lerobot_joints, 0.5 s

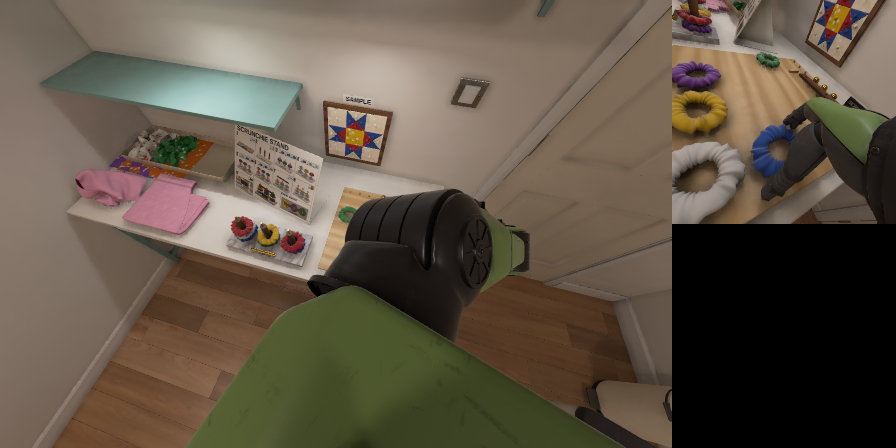R joints -44 38 32 50 68, -23 -525 785, 12 23 -97, 89 -46 0, 96, tips 15 -12 123, 24 104 125, 7 106 125, -10 40 66. Torso joints 873. Base. Head -58 60. Camera 85 -57 1611, 26 -42 -87, -85 -53 0
{"j1.pos": -43.8, "j2.pos": 37.7, "j3.pos": 31.5, "j4.pos": 50.0, "j5.pos": 67.7, "grip.pos": 100, "thumb_x.pos": 15.3, "thumb_y.pos": -12.0, "thumb_z.pos": 122.8, "index_x.pos": 23.6, "index_y.pos": 104.0, "index_z.pos": 124.9, "middle_x.pos": 6.7, "middle_y.pos": 106.4, "middle_z.pos": 125.3, "ring_x.pos": -9.8, "ring_y.pos": 40.2, "ring_z.pos": 65.7, "t1.pos": 872.7, "forward.pos": 0.0, "left.pos": 0.0, "turn_left.pos": 0.0, "pan.pos": -58.0, "tilt.pos": 60.1}

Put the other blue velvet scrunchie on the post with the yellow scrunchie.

{"j1.pos": -43.8, "j2.pos": 37.8, "j3.pos": 31.6, "j4.pos": 50.0, "j5.pos": 67.7, "grip.pos": 85, "thumb_x.pos": 15.3, "thumb_y.pos": -1.0, "thumb_z.pos": 124.8, "index_x.pos": 23.5, "index_y.pos": 92.3, "index_z.pos": 125.1, "middle_x.pos": 6.7, "middle_y.pos": 94.4, "middle_z.pos": 125.3, "ring_x.pos": -9.8, "ring_y.pos": 40.2, "ring_z.pos": 64.9, "t1.pos": 872.7, "forward.pos": 0.0, "left.pos": 0.0, "turn_left.pos": 0.0, "pan.pos": -58.0, "tilt.pos": 60.1}
